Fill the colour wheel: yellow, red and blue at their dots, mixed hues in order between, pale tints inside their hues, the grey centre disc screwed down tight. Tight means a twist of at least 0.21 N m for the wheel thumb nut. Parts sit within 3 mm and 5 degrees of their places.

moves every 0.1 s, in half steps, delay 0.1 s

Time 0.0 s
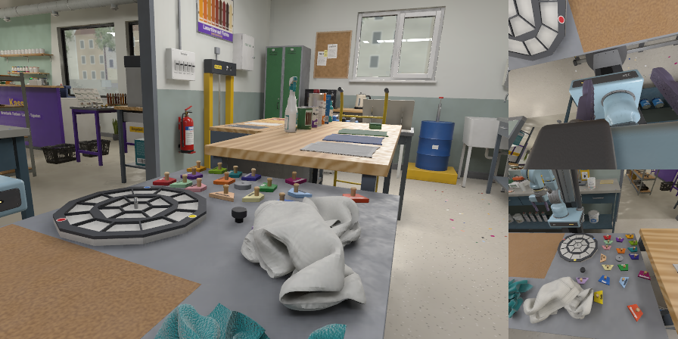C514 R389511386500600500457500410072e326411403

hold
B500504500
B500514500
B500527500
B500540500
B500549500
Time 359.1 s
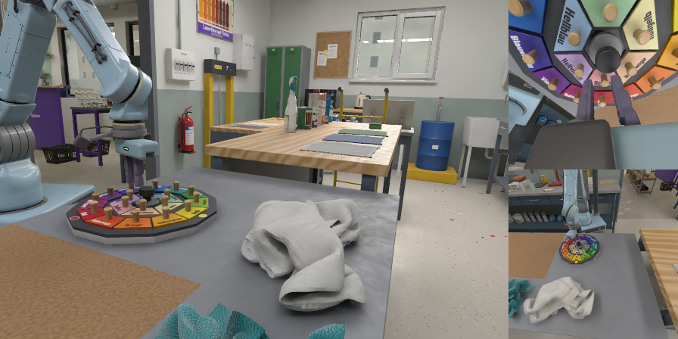C514 R437550420500600500579500439025e383445448

R504502499500466500505
R502500499500464500500
R502498499500464500504
R502498499500464500500
R503500497500466500505
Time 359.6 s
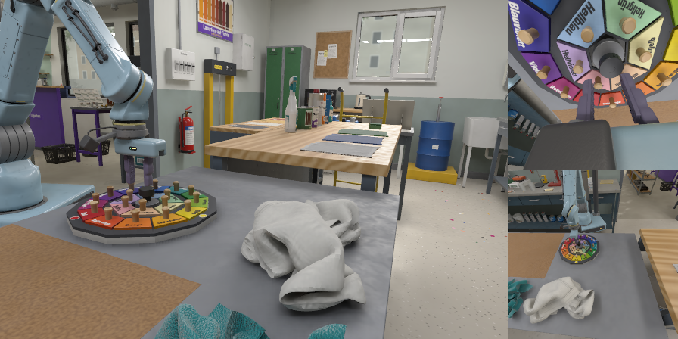C514 R438550420500600500595500469037e383445445

R503500497500464500500
R503500497500464500500
R504500499500464500500
R505500497500466500500
R505500497500464500500
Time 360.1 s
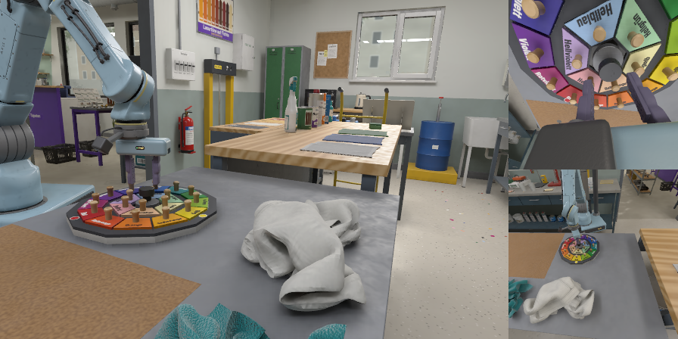C514 R439550419500600500600500503042e383445443

R504502495500464500505
R502502494500464500500
R502502494500464500500
R502504492500464500497
R504506493500464500500
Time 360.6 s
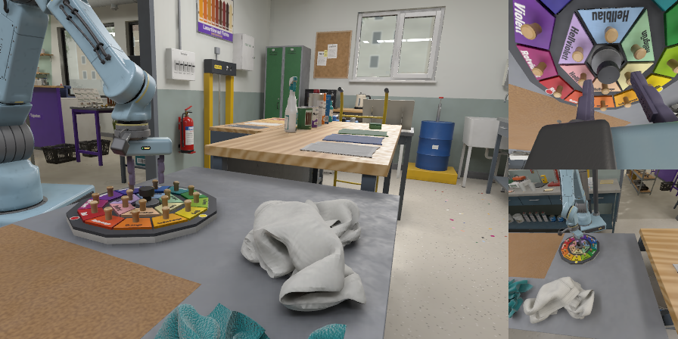C514 R440551418500600499593500537047e383446439

R504506495500466500500
R506504495500466500500
R506504495500464500500
R506504495500466500500
R503502497500480500500
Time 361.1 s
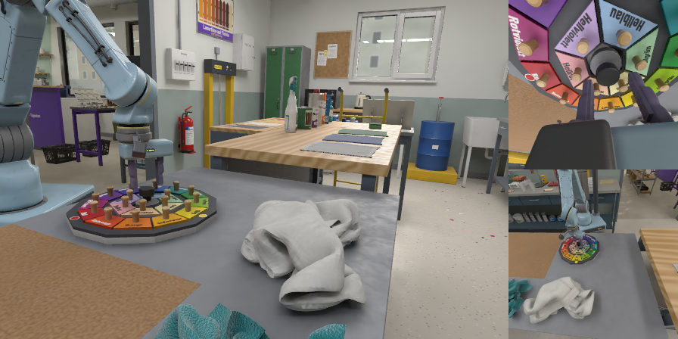C514 R441552416500600499575500566044e383447436

hold
hold
R498504499502500501497
R498510499
R498512499e500504485
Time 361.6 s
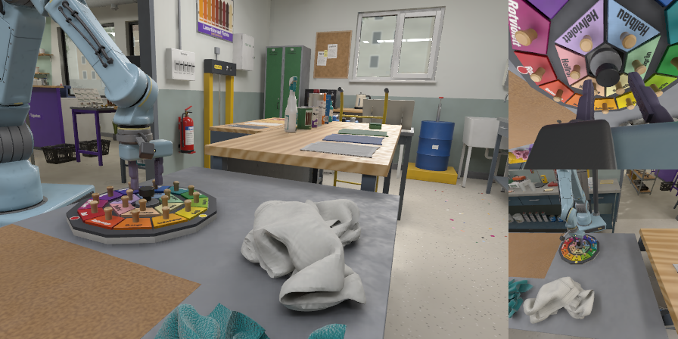C514 R441553416500600500571500570042e384448435

R498512499e499504483
R498510499
R502508501
hold
R500502500
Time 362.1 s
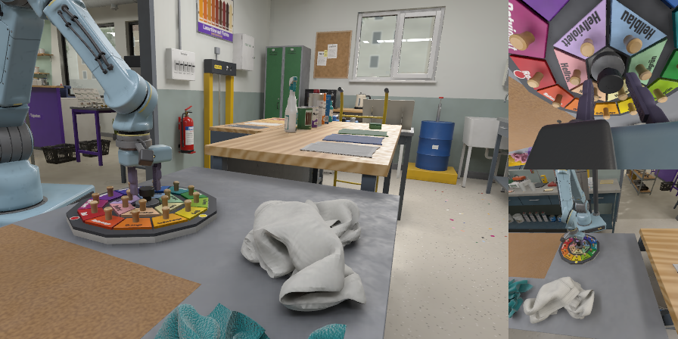C514 R441555416500600500571500570041e384449432

hold
hold
R501500502500500500497
R504502507500500500493
R504502507
R503502503
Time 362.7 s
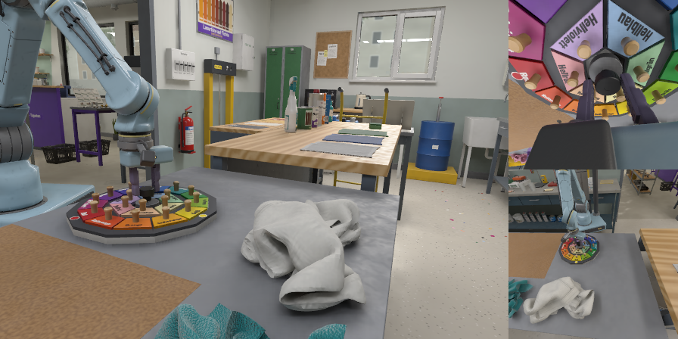C514 R442556417500600500571500570034e385449433

hold
hold
R500500500500500500492
hold
R500500500500500500491
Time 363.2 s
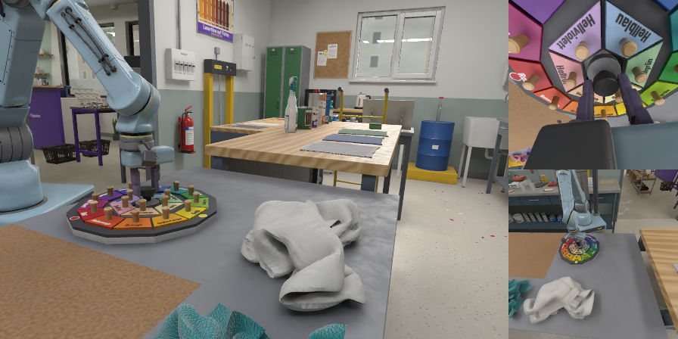C514 R442556417500600500571500570031e385449433

hold
hold
hold
R500500500500506500500
R498502501500516500500
R498504501500524500500
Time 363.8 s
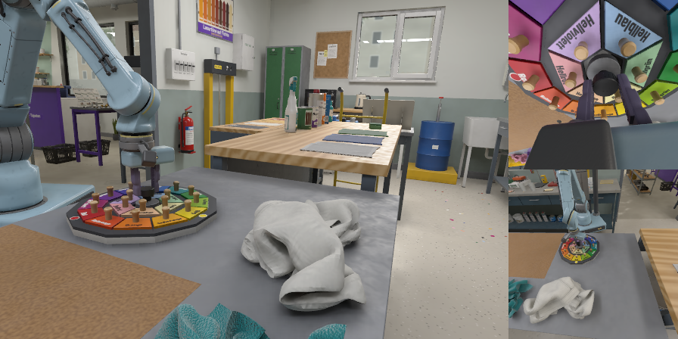C514 R442556417500600500574500568030e385449433

R497504503500532500500
R497504503500538500500
R496504505500540500500
R497504503500532500500
R498502501500522500500
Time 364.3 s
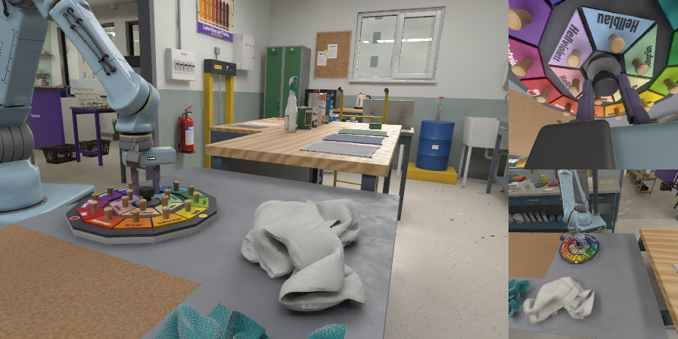C514 R441556418500600500591500541030e386448436

R498502501500516500500
R498504501500514500500
R499504502500514500500
R498502501500514500500
R499502502500518500500
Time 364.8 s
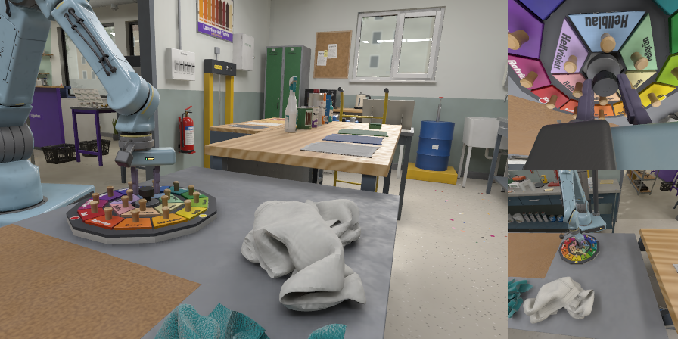C514 R441556419500600500596500527030e386448437

R499502504500528500500
R499504504500536500500
R499502504500540500500
R499502504500540500500
R499502504500540500500
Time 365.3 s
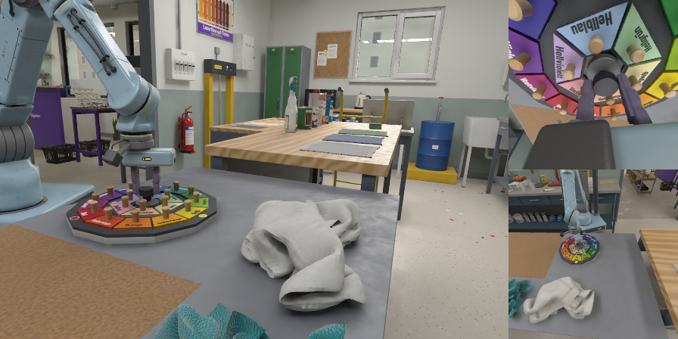C514 R441556420500600500600500497030e387448440

R499504504500532500500
R499502502500522500500
R499504502500516500500
R499502502500514500500
R499502502500514500500
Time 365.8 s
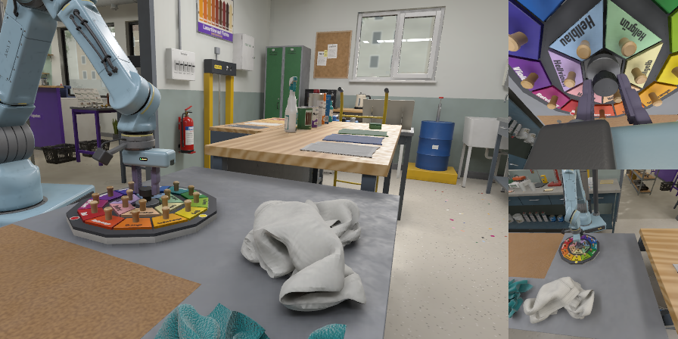C514 R442556421500600500596500474030e387448442

R499504502500514500500
R499504502500518500500
R499502502499528502500
R501502502499530502500
R499504502500524500500
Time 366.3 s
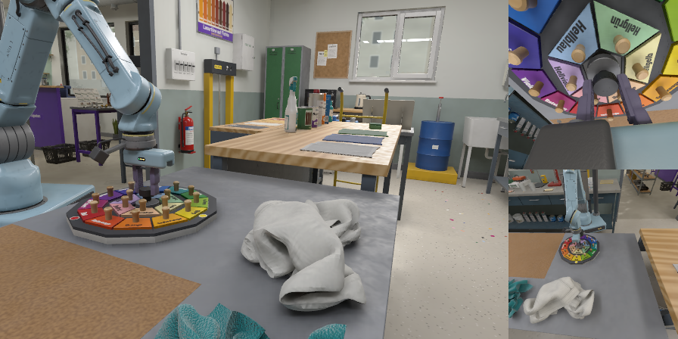C514 R442556422500600500591500458030e388448444

R499504502500516500500
R499502502499514502500
R499502502500514500500
R500504500500512500500
R499502502499518502500
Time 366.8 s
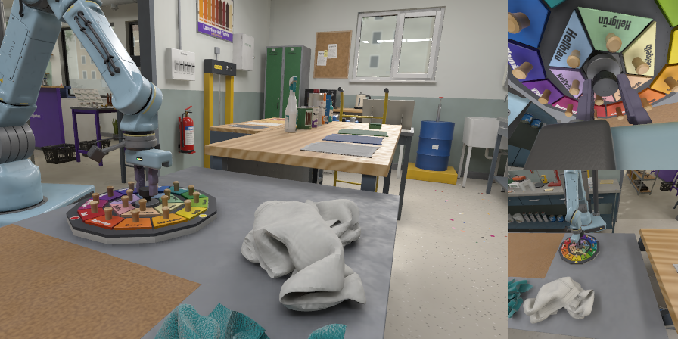C514 R442556422500600500582500442030e389448445

R501504502499530502500
R501504502500532500500
R499502502500524500500
R499502502500516500500
R500502500500512500500
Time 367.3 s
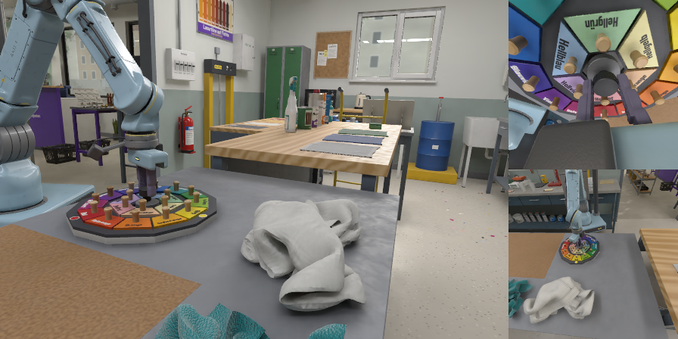C514 R443556423500600500567500426030e390448447

R500504500500512500500
R499504502500514500500
R499502502500514500500
R500502500500514500500
R500502500500514500500
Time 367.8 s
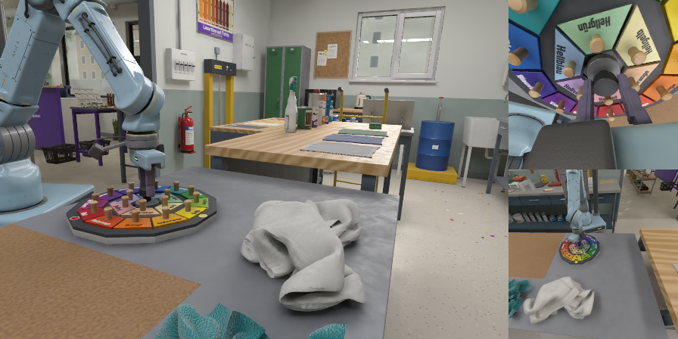C514 R443556423500600500557500418030e390448448

R500504500500514500500
R500504500500512500500
R500502500499512502500
R500502500499520502500
R502504501500530500500
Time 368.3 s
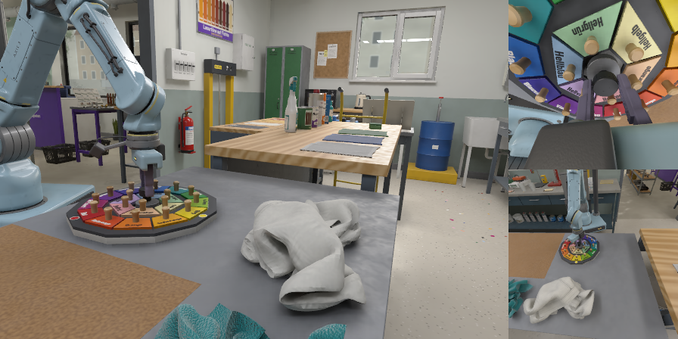C514 R444556423500600500546500411030e391448450

R502504501500536500500
R502502501500538500500
R502504501500534500500
R500504500500524500500
R500502500502516501500
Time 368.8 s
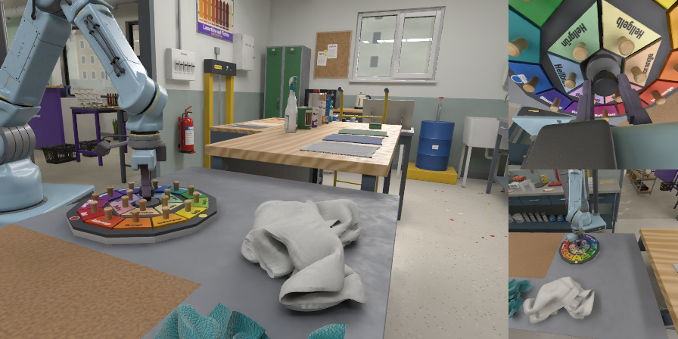C514 R445556424500600500519500402030e392449452

R500504500499514502500
R500504500500514500500
R500502500502514501500
R500502500501520502500
R502504501500530500500
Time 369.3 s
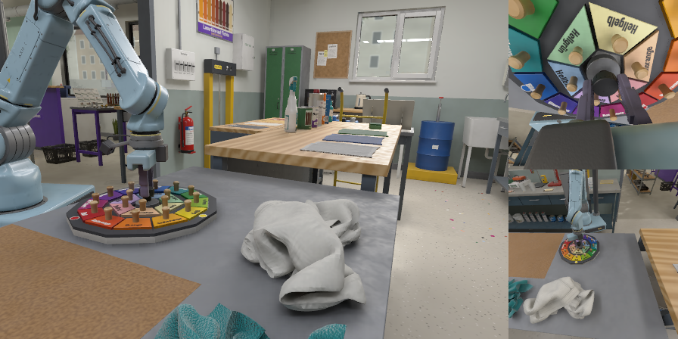C514 R445556424500600500505500400030e393449453

R502504501500536500500
R502502499502538501500
R502502499502534501500
R500504500499524502504
R500504500501516502500
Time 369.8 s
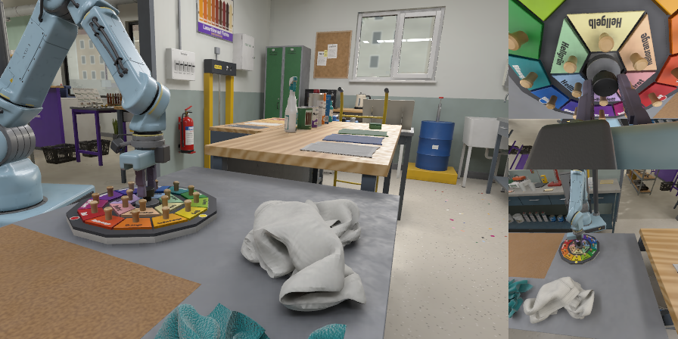C514 R447556423501600500473500404030e395450456

R500502500502514501500
R500504500500514500500
R500504500500512500500
R500502500502518501500
R501504498500530500500
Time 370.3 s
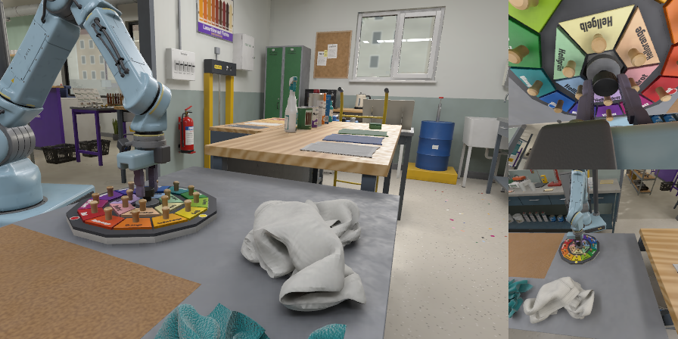C514 R447556423500600500460500408030e396451457

R502504499500536500500
R502502499502538501500
R501502498502534501500
R501502498500524500500
R500504500500516500500
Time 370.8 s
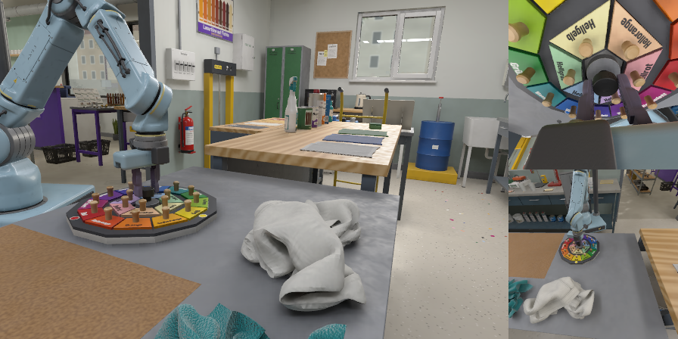C514 R448556423500600500434500425030e398452459

R500504500502514501500
R500504500502514501500
R498502499500512500500
R500502500500518500500
R501504498502530501500
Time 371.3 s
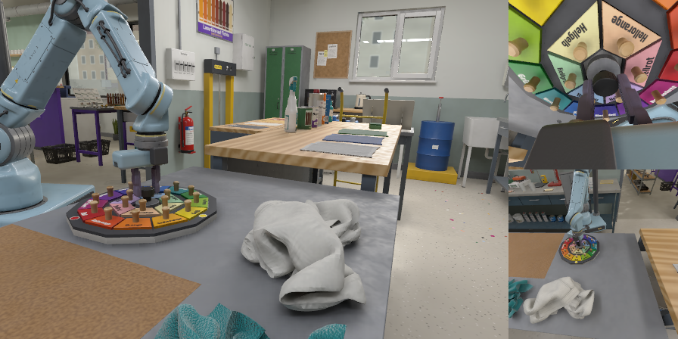C514 R448556422500600500425500434030e399453460

R501504498500532500500
R501502498500522500500
R498502499502516501500
R498504499500514500500
R498504499500512500500
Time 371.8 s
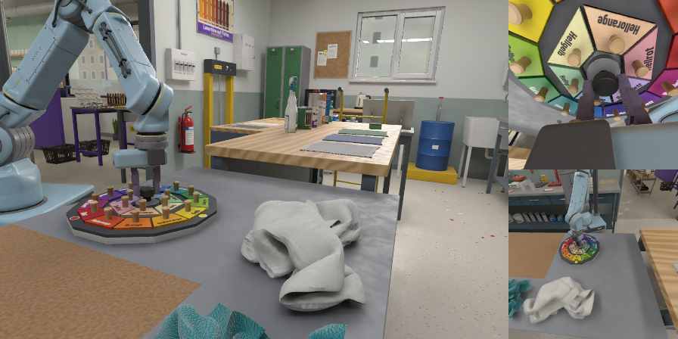C514 R449556421500600500412500452030e400454462

R498504499502512501500
R499502498502520501500
R499504498500530500500
R499502496500536500500
R499502496500538500500
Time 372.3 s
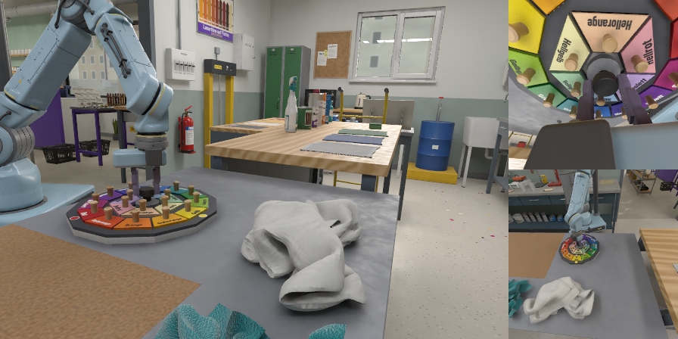C514 R449556421500600500404500471030e401455464

R499504498500534500500
R499504498500524500500
R498502499500516500500
R498502499500512500500
R498502499500512500500
